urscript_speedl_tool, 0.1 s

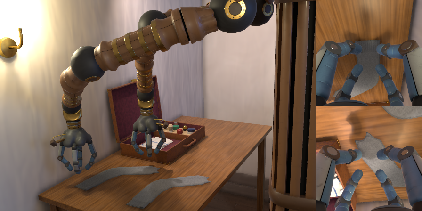R -75 601 1510, 0 100 0, -99 0 -10, 50, tips 0 -35 179, 35 0 179, 0 35 179, -35 0 179. L -376 602 1367, 0 100 1, -99 0 -11, 50, tips 0 35 179, 34 0 179, 0 -35 178, -35 0 179. Base. Camera 1484, -1 25 97, 100 5 0

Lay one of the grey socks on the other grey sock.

speedl(in_tool([0.001, -0.005, 0.133, 0.00, 0.00, 0.00]), a=5) # right
rq_move(189) # right
set_thumb([0.000, 0.000, 0.000]) # right
set_index([0.000, 0.000, 0.000]) # right
set_middle([0.000, 0.000, 0.000]) # right
set_ring([0.000, 0.000, 0.000]) # right
speedl(in_tool([0.002, -0.002, 0.131, 0.02, 0.03, 0.00]), a=5) # left
rq_move(190) # left
set_thumb([0.000, 0.000, 0.000]) # left
set_index([0.000, 0.000, 0.000]) # left
set_middle([0.000, 0.000, 0.000]) # left
set_ring([0.000, 0.000, 0.000]) # left
set_base([0.000, 0.000, 0.00])
